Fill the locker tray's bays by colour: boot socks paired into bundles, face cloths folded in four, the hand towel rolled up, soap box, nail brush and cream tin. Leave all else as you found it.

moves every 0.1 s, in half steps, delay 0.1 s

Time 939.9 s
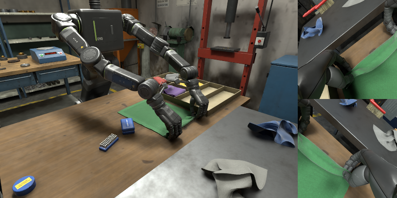C525 R529617412502599512583505445002t517543621i521560625m504561625r487557622l472559609e440545454 L562618447488599498442495581005t516464624i521444626m504445625r487449622l472447609e519542533

Ri498483494m500492497 Lt500487496i500509497r500501500
Rt501520491i498484494 Lt500489497i500508498m501504499
Lt500490497i500507498
Rr500499500 Lt500491498r500501500l500501500
R497496502t502521490i500483494l501499500 L496498505t500483494i499511496m500507497r500502500
R495492503499500498500t502522489i500482493m500492497 L496494505499500498500t502473489i498516493m500509496
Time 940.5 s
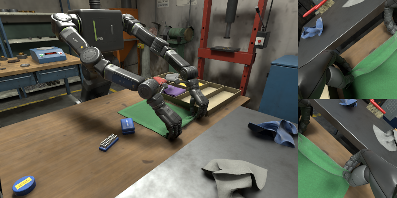C525 R529616412502599512583505445002t517543622i520560625m504560625r487555622l472557609e440546454 L562618447488599498442495581006t516465625i522444626m504445626r487450622l472449609e519542533

R495488503492500491500r500499500 L497490507491500494500t502469486i498518492m500510496l501501500
R493482504485500481500m501491497l500499500 L497484509481500486500e544512564
R490480507484500475500 L494480513474500481500t503469486i500519492e549512575
R488478508481500472500e430532476 L492480513472500480500m501511495l500501500
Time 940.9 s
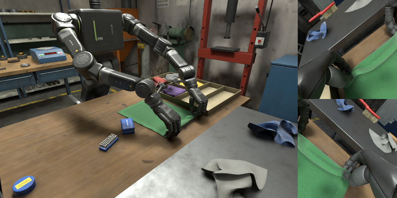C525 R528614412511599505583494445001t517543622i522560626m504560625r487554622l473556609e432550451 L562616447495599489442506581004t516463624i520444626m503445626r487452622l473450609e525544541

R489482509483500473500i498481493r500499500e441532486 L490482511474500481500r500501499
R491482508484500475500m500491496 L490482507475500483500t499469485i491516493
R493486507484500475500t501522489 L493486507476500485500i490516493m501510495r500501500
R494486506484500475500t502523489l500499500 L494486509476500485500i492518492
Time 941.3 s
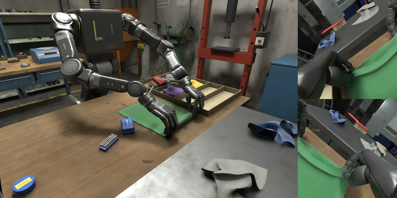C525 R527610413529595493580471447001t517544622i521560626m504560626r487553622l473556609e419557447 L561612448509595471444529578001t519462624i525445626m503447625r487453621l473451609e530549554

R493490507485500477500 L494488509475500483500
R490490507485500477500i499480492r500499500 L497490509476500482500t502471486i498521491
R490492507485500477500m500490496 L495492508477500484500
R492494505485500477500 L494494509477500484500
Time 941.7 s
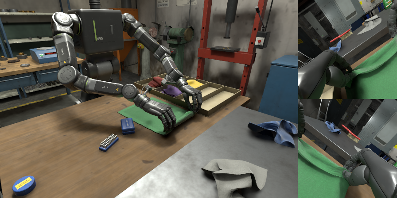C525 R526608414545587482573452452001t517544622i521561626m504560626r487553622l473555609e411566452 L560609449519587455449548572000t516461624i519443626m503447625r487453622l473451609e526559563

R491498504486500478500 L495498510477500484500
R489498505486500478500m501490495l500499500 L495498510479500485500
R490500507486500478500i498479492 L494498509479498485500
R490502507484500479500 L494498509479498483500
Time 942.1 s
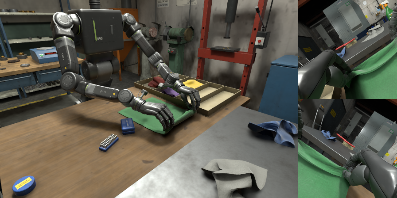C525 R525607414557578475566438457001t517545622i522561627m503560626r487553622l473555609e408575462 L559608449527578444455562564000t515460623i517443626m502447625r487453622l473451609e516571567

R492502505487502484500t501522489 L496504512484498487500
R492500503 L498506511
R496498501498500497500t502522489r500499500
hold
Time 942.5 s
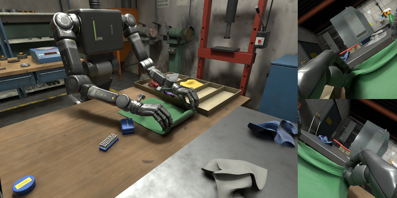C525 R524607415565569469558428462001t517545622i520562627m504560626r487553622l473554609e409581473 L559609450533569436460572557000t515460623i517443627m502447625r487453622l473451609e499581565

hold
hold
R493496507499506498500 L495496508499496498500
R487496513499508498500 L487496513499492498500e478510507
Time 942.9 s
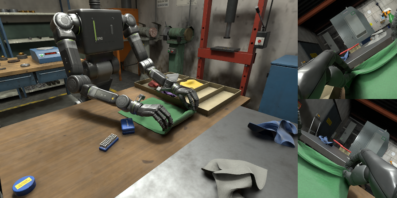C525 R524607415566569469558428462001t517545622i520562627m504560626r487552622l473554609e409581474 L559609450533569436460572557000t515460623i517443627m502447625r487453622l473451609e498581564

R482498516499510498500 L483498518499490498500e470514510
R482496516499510498500 L485496517498490497500e467514507
R482500516499512498500 L484500515496490498500
R483500514499512498500 L484500515497488499500
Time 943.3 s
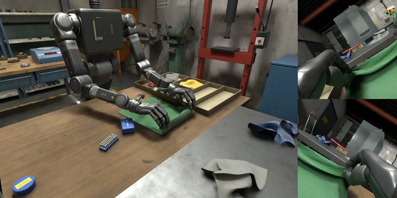C525 R521607419565568465555427460001t517545622i520562627m504560626r487552622l473554609e409584482 L556609453538568437458573554000t515460623i517443627m502447625r487453622l473451609e493583566

R484500515499510498500 L485502517499488498500
R484500515499510498500 L487500516499490498500e460510497
R488500508 L493500512499494498500e476506499
R494498502m501489495 L499496506e493502500
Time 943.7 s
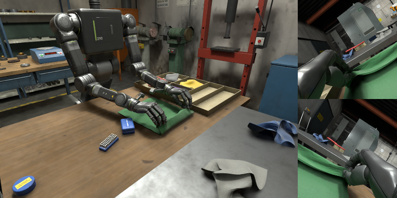C525 R518608422562567459551426456001t517545622i520562627m504560626r487552622l473554609e410586493 L552610456543567439454574549000t515460623i517443627m502447625r487453622l473451609e483586566

Le499500498
R499496498
hold
hold
hold
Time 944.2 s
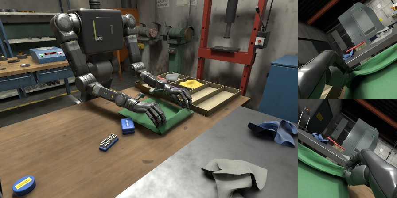C525 R518609422562567459550426456001t517545622i520561627m504560626r487552622l473554609e411586495 L552610456543566439455574549000t515460623i517443627m503447625r487453622l473451609e482586565

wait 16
R500494500 L500496500e506500501
R503494501 L496496498e509500503
R504492502 L496494498e512498504
R504492502 L496494498e513498506
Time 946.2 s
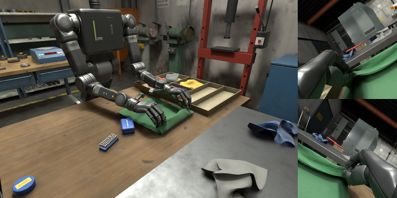C525 R518609422562567459550426456001t517545622i520561627m504560626r487552622l473554609e411586495 L552610456543567439455574549000t515460623i517443627m503447625r487453622l473451609e483586566

R505492504 L495494496e512498504
R505496504 L495494496e512498504
L496494498e508498502
Le503500501
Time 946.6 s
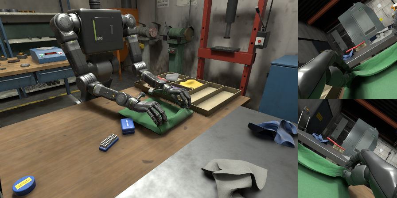C525 R519608423562567459550426456001t517545622i520561627m504560626r487552622l473554609e412586495 L551609455544566439455574549000t514460623i517443627m503447625r487453622l473451609e485586567

R499496503 L497498499
hold
hold
hold
R506498494504500507500e489498464 L505496497503498505500
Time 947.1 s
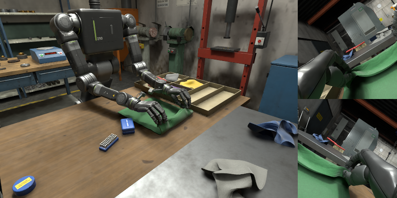C525 R519608423562567459550426456001t517545622i520561627m504560626r487552622l473554609e412586495 L551609455544567439455574549000t514460623i517443627m503447625r487453622l473451609e485586567

R510496486510500512500e480492429 L512496492509498511500
R511496481514500515500e479484409 L516496487516500513500
R512500482516500518500e486476409 L517500486519502519500
R512502482518500520500i500478491e497468411 L519504485520500520500
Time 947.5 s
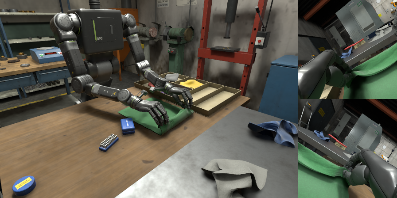C525 R521608421557573463555432451001t517545622i520561627m504560626r487552622l473554609e409585484 L553609454540573444450568553001t514460623i517443627m503447625r487453622l473451609e494583567

R513504484519500521500e509464422 L518506488521500522500
R510508486520500523500 L514508489521500522500
R511508488520500523500t501523488 L514508489520500520500
R510508489519498521500 L512508490519500519500
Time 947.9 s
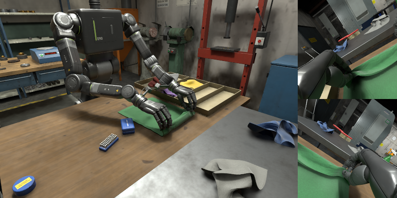C525 R523610417545585473564448443001t519544622i524560627m504560626r487552622l473554609e411578468 L556611451528585456441552562001t514461624i517443626m503447625r487453622l473451609e509575564

R505508492515498516500 L508508495517500515500
R501508497512500511500 L502508499513500513500t504470486
R502508499511500510500 L500508500511500510500
R503506501508500509500t500523489i496480492 L500508500508500509500t504471486m502509496
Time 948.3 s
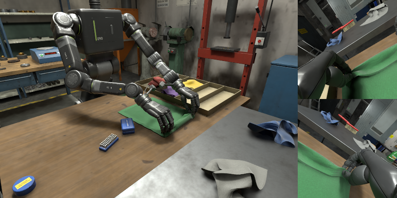C525 R524612416535592483570462439001t519544622i524560627m504560626r487552622l473554609e415572462 L558614450519592466436538567001t514461624i517444626m503447625r487453622l473451609e514569559

Rt499514494i496485495m500492497r500502500l500502500 L501504502506500506500t503480492i502515494m502505498r500496500l499497500
Rt497500499i497493497m500496498r500505500l500505500 L499500503t501494498i503505497m501499499r500493500l499493500
Rt497493502i498497499m500498499r500506500l500505500 Lt500502500i503499499m501495500r501494499l500491500
Rt497492502l500505500 Lt499503500r500493500
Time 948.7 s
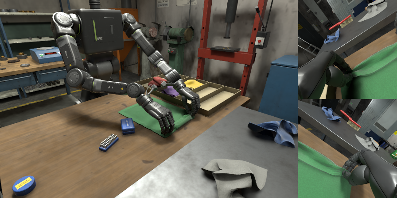C525 R525614416530594487571469437002t518543623i522560627m504560626r487554622l473556609e417570460 L558616450514595471435531569002t516462624i520443626m504446625r487450622l472448609e516567558

Rt497493502i499498499m500498499 Lm500497500r500494500l500495500
R498496501t498492501i499502499m500502499r500504500l500505500 Lt499504500i500499498m500495500r500493500l500495500
Rt499495500m500503500 L498496501t499505500i500498498m500494500r500495500l500495500
Rt500498500i500503500 Lm500494501
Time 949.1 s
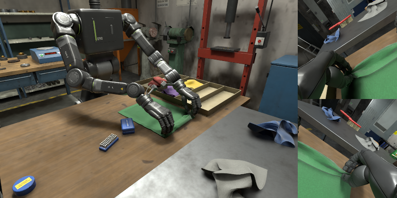C525 R525614416530594487571469437008t515535625i521557625m504558625r487558622l473560609e417570460 L558616450514595471435531569008t515465624i521441626m504443625r487443621l472441609e515567558

L498496501i500498500m500497501
Rt501498499i500504500m500504500r500504500l500503500 L498496501t500503500i500496501m500498500r500496500l500496500
Rt501498500 Lm500499500
R497496502 L498496501
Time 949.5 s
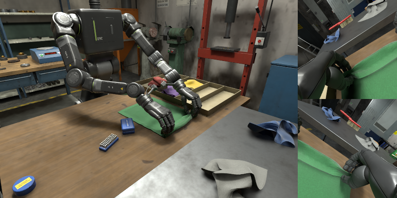C525 R525614416530594487571469437015t515531625i521561625m504562625r487562622l473564609e417570460 L558615450514595471435531569018t514469624i521438624m504436625r487438621l472436609e515567558

Lt501500500
R498494501501500502500t500496500i500504500m500503500r500504500l500504500 L498492501501502502500t501503500i500497500m500497500r500496500l500496500
R499480506507496507500 L497480502506504506500
R498468508510492512500m500503500 L495468503511508510500t500504500i500496500m500496500r500496500l500496500
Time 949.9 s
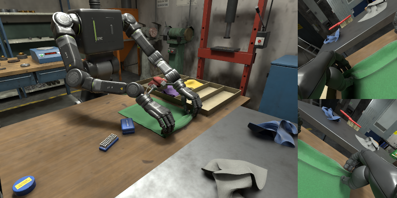C525 R524614416530595488571469437021t515529625i521565625m504565625r487566622l473567609e417570460 L558615450513595471435530569021t515471624i521435625m504435625r487435621l472432609e516567558

R498462508511490514500t500495500i500504500m500505500r500504500l500505500 L494462502515510512500t500505500i500495500m500495500r500496500l500496500
R501466509513490516500t500497500m500503500l500503500 L494466499514510515500
R507476510515490516500t500496500i500504500m500504500r500504500l500504500 L491478494515510516500t500504500i500496500m500496500r500496500l500496500
R512490511517490515500t500497500 L491490489515510516500t500504500i500497500m500497500r500497500l500497500
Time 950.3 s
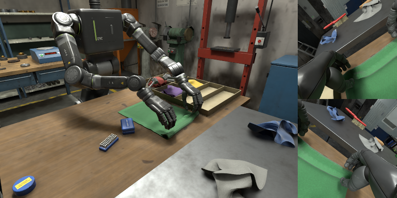C525 R524608417523597496577479439030t515524624i521569625m504570625r487570622l472572609e418565455 L557609451506597478437521575031t515476624i521430625m504430625r487430621l472428609e521561556

R515496512517490515500t500497500i500503500m500503500r500503500l500503500 L486492483515510516500r500497500
R517496511517490515500t500497500i500503500m500503500r500503500l500503500 L486494483515510519500t500503500i500497500m500497500r500497500l500497500
R517494511517490515500t500497500m500503500l500503500 L487494484515510519500
R514494510514492515500i500502500 L491494487513508516500
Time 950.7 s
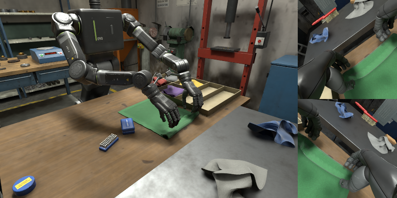C525 R527607420510599510583498444038t515520624i521573625m504574625r487574622l472576609e427559454 L554608448490599490442502581039t515480624i521426625m504426625r487426621l472424609e522555548

R507494507508494509500
R501496504
L498498504
L497496502500500500500
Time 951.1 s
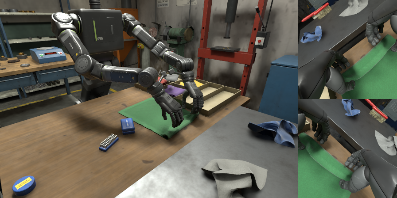C525 R529606422502598517585507448042t515518624i521575625m504575625r487575622l472578609e433553454 L552607446483598496445493583042t515481624i521425625m504425625r487424621l472422609e521551542

R500500500t500501500i500499500m500499500l500499500 L500500500
R506506498501500497500 L503506493499502498500
R512512497499498496500i500501500m499500500r500499500 L503512491497504499500
R514514496499496496500t501505499i500499500m500499500 L502514489497504499500
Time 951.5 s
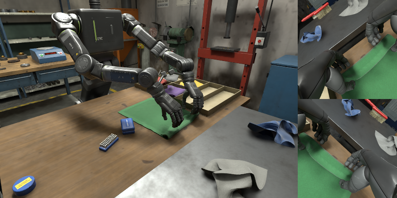C525 R529607422503598517585507448041t515519624i521575625m504575625r487575622l472577609e434553454 L553608446483599496445494583042t515481624i521425625m504425625r487424621l472422609e520550541

R512514497499496496500t500501500r500498500l500499500 L503514491496502501500
R512512497499498496500t500504500r500499500 L502512489494502499500
R511514498498498497500t500507499i500496500m500498500 L502514492496502498500
R504512499t500499500i500499500m500499500 L498514497
